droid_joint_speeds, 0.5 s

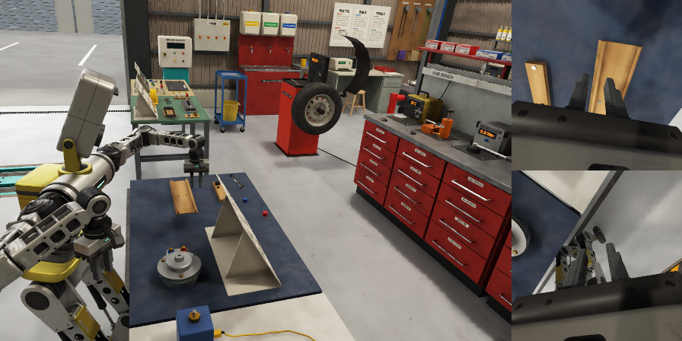R joints 108 87 -75 132 -66 113 -110, 263 -332 231, 0 0 -100, -35 -94 0, 29. L joints 77 86 -71 110 92 -96 -50, 360 414 121, 0 -1 -100, -97 -26 0, 24. Torso joints 400. Base. Camera 657 -1073 886, -2 91 -41, 100 5 6

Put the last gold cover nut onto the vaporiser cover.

[0.00, 0.00, 0.00, 0.00, 0.00, 0.00, 0.00, 0.73, -0.06, -0.15, 0.02, -0.77, -0.12, 0.04, -0.98, 0.78, 0.000, 0.000, 0.000, 0.000]
